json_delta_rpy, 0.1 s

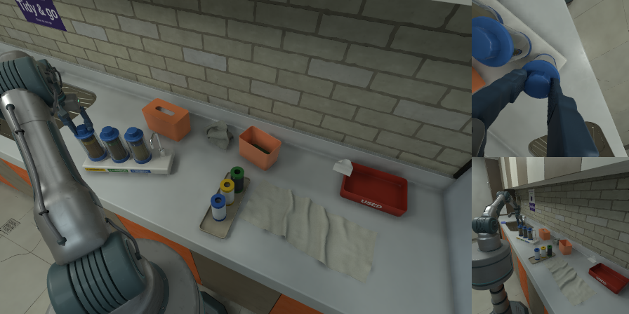R 338 650 210, 0 0 -100, -77 63 0, 40. Base. Camera 49 -263 901, 56 34 -76, 53 -85 1

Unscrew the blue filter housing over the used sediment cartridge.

{"arm": {"position": {"x": -0.8, "y": -1.0, "z": 0.0}, "rotation": {"roll": 0.0, "pitch": 0.0, "yaw": 3.7}, "grip": 0.35}}
